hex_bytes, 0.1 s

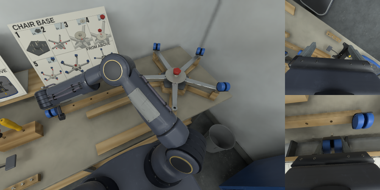R -418 592 392, -27 79 55, -90 0 -44, 49. L -491 425 -22, 0 100 0, -58 0 -81, 110. Base. Camera 1508, 0 82 57, 100 0 0

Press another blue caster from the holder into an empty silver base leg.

800800800800800800A38800800800800800800000800800800
